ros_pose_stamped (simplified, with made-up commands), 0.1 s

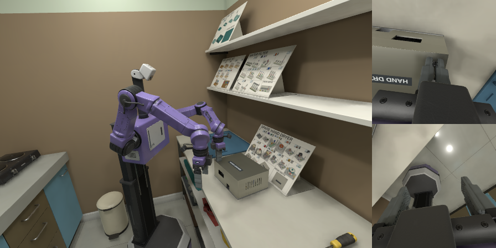R 500 -250 214, 0 0 -100, -1 -100 0, 94. L 514 74 135, 0 0 -100, -61 79 0, 7. Base. Camera 702 -876 682, -36 88 -30, 93 36 -8
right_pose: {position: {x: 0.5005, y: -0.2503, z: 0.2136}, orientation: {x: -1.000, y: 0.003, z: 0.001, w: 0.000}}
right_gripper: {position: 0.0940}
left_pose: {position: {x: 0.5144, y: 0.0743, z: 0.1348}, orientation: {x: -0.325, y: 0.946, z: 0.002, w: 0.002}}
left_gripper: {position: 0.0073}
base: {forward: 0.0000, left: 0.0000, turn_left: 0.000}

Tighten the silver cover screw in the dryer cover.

right_pose: {position: {x: 0.5002, y: -0.2507, z: 0.2136}, orientation: {x: -1.000, y: 0.003, z: 0.001, w: 0.000}}
left_pose: {position: {x: 0.5142, y: 0.0734, z: 0.1337}, orientation: {x: 0.005, y: 1.000, z: 0.003, w: -0.001}}
left_gripper: {position: 0.0000}
